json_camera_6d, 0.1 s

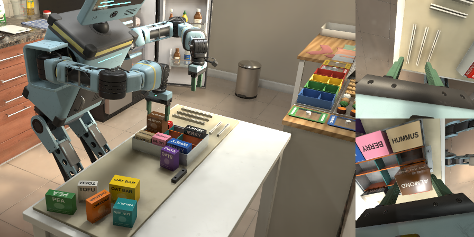R -87 -12 1746, -4 90 44, -88 -24 40, 78. L 93 -160 1989, -5 90 43, -48 35 -80, 56. Base. Camera 876, 5 -90 -43
{"right": {"position": [-0.087, -0.012, 1.746], "rotation": [-0.466, 0.372, -0.803, -0.884, -0.240, 0.402], "gripper": 0.078}, "left": {"position": [0.093, -0.160, 1.989], "rotation": [0.876, 0.246, -0.415, -0.480, 0.355, -0.803], "gripper": 0.056}, "base": [0.000, 0.000, 0.000]}

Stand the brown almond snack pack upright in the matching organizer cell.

{"right": {"position": [-0.088, 0.004, 1.753], "rotation": [-0.467, 0.373, -0.802, -0.883, -0.240, 0.403], "gripper": 0.066}, "left": {"position": [0.093, -0.160, 1.990], "rotation": [0.876, 0.245, -0.415, -0.480, 0.355, -0.802], "gripper": 0.056}, "base": [0.000, 0.000, 0.000]}
